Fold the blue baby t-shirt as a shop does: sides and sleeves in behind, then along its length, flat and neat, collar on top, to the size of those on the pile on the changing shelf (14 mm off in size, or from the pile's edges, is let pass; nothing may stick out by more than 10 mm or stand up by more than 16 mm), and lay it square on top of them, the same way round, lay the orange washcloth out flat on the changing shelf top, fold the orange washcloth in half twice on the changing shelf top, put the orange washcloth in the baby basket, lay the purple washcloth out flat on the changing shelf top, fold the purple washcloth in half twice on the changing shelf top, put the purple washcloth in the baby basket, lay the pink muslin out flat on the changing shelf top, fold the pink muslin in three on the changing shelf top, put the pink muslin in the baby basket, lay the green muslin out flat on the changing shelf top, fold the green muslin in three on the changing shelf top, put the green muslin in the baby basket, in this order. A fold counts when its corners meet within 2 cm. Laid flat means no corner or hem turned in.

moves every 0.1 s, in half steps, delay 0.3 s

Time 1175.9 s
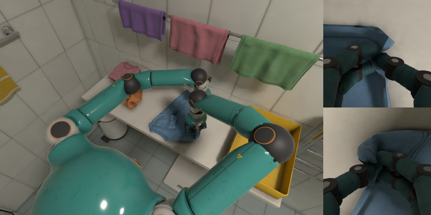C552 R538689361507600501400507497000t500493643i512507645m488505645e564600300 L555691404529594516576488437000t500506644i512493645m488493645e463643394

R482490512501508494500t500508496 L492496509498500494500
R477490516501510494500 L490494510498500494500
R478492517501510494500 L489496509496500495500
R480492516501510494500 L489496506496500495500
R477494516502508496500 L489498509496500495500
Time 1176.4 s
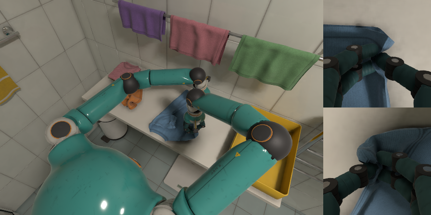C552 R535688363510600501400510501000t500493643i512506646m488505645e560598303 L554690405531594515576485437000t500506644i512493645m488493645e460644396

R474494518503510495500 L489498509496500495500
R473496521503512495500 L487500510496500495500
R473496521501512494500e463490527 L486500508498500494500
R472498520501512494500 L486500508498500494500
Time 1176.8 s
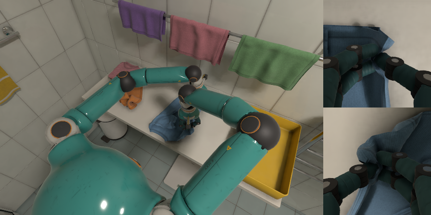C552 R530687366514599501401513508000t500493643i512506646m488505645e555597308 L552690407534593513575481437000t500506644i512493645m488493645e456645399

R471498521503512495500 L487498510495500494500
R472500522503510495500 L486500511495500494500
R473502521502510496500 L486504511496500495500
R472504520503512498500 L486502511496500495500
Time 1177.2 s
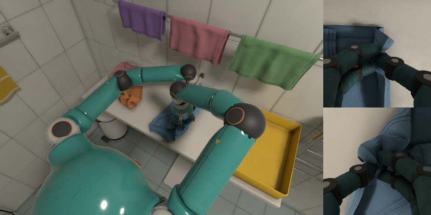C552 R524686371518598501403518517000t500493643i512506645m488505645e547595314 L549689409538592511574476438000t500506644i512493645m488493645e451646402

R471504521503512498500 L487502510496500495500
R472504522503512498500 L486504511498500494500
R472506520500512497500 L486506511498500494500
R472508520500512497500 L486506511496500495500
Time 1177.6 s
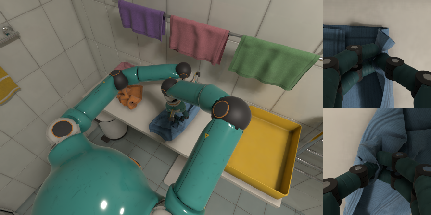C552 R519686376521598502405520526000t500493643i512506645m488505645e540596319 L546689411542590508573471439000t500506644i512493645m488493645e447648405

R473508521502510499500 L487506510496500495500
R475508520503508500500 L486506508
R477510519502508499500 L487506510498500497500
R477510519502508499500 L487506510498500497500
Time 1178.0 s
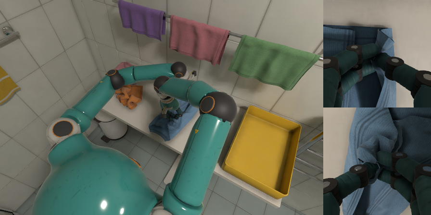C552 R513687380523597501408522533000t500493643i512506645m488505645e535597323 L544691414545589506573467439000t500506644i512493645m488493645e443649406

R477510519502510499500 L487508510498500497500
R478508515502508499500 L488506507498500497500
R488506507502504499500
hold
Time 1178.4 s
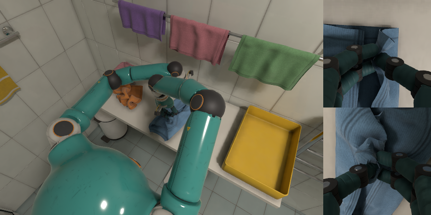C552 R508689385524597500411522540000t500493643i512506645m488505645e529600329 L541692416548588504571464440000t500506644i512493645m488493645e438651408

hold
hold
hold
hold
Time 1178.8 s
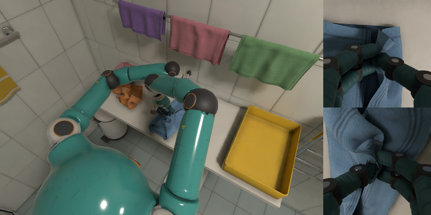C552 R505690386525597500412522543000t500493643i512506645m488505645e527601330 L540693416549587503571463440000t500506644i512493645m488493645e437652409

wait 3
R500500500501500504500t500508497i500493497m500494498 L501500502502500503500m500507497
R501500502503500510500t500503499i500498499m500499499 L501500502506500508500t500498499i500502499m500502499
R503500500503502513500t500495501i500505500m500506501 L502500499507500509500t500505501i500496501m500496501
R502500499503502513500t500493502i500507501m500508501 L502502499506500511500t500508502i500493501m500493501
R502500499504500512500t500487502i500512501m500513501 L502500499506500511500t500512502i500489501m500489501
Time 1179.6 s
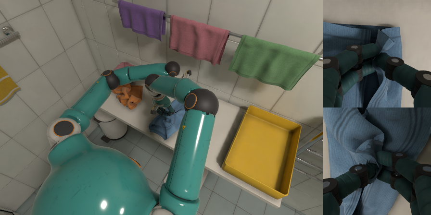C552 R505690386523597501412520543000t500493644i512506646m488505645e529601329 L540692417547588505572465440000t500506644i512493645m488493645e438651408

R500502500506500513500t500493501i500506501m500506501 L500500500507500512500t500506501i500495501m500495501
R497504505505504516500t500492500i500507500m500508500 L497502502511500517500t500506500i500494500m500494500
R493504511504508517500t500496500m500504500 L495502507513500523500i500496500m500496500
R488504514503510520500t500494500i500506500m500506500 L490502510514500524500t500504500i500496500m500496500
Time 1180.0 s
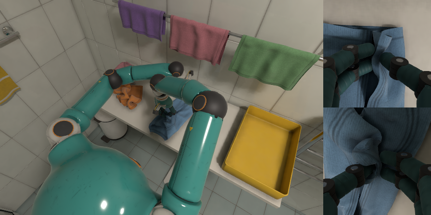C552 R506690386513599504411510544014t500484646i512515646m488515646e535601327 L540693417540591509574473438013t500516646i512485646m488485646e442649407

R484504518503510520500 L486500514513500523500t500503500i500497500m500497500
R479502525502508516500t500497500i500504500m500504500 L482500517513500520500
R474500528503508513500t500497500i500503500m500503500 L481500518512500518500
R481500521502506509500 L481498518511500517500t500501500i500499500m500499500
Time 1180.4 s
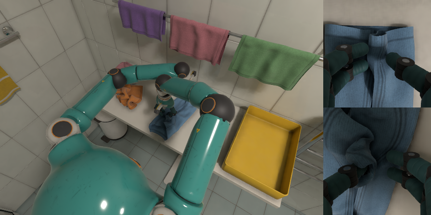C552 R503691388500600507413497549027t500477646i512521646m488521646e539605326 L538693418526595518577491436022t500520646i512481647m488481647e448644404

R492500509501504504500 L481500515510500515500
R497500502i500501500m500501500 L491500507505500509500
hold
L498500501
